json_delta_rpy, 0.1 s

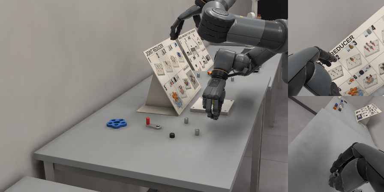R 343 222 871, -1 1 -100, 20 98 0, 8, tips 16 33 123, 24 58 125, 6 57 124, -13 40 60. L 503 52 1134, 0 0 -100, -100 0 0, 96, tips 17 13 122, 29 -106 123, 6 -107 125, -18 -107 121. Camera 48 1517 1373, 39 -87 -31, -91 -40 -3

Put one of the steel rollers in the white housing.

{"right": {"position": {"x": -3.4, "y": -20.7, "z": 5.1}, "rotation": {"roll": -0.1, "pitch": -0.2, "yaw": -0.9}, "grip": 0.00, "thumb": {"thumb_x": 0.0, "thumb_y": 1.0, "thumb_z": 0.1}, "index": {"index_x": -1.0, "index_y": -0.2, "index_z": 0.0}, "middle": {"middle_x": 0.0, "middle_y": -1.5, "middle_z": -0.2}, "ring": {"ring_x": 0.0, "ring_y": 1.0, "ring_z": -1.4}}}
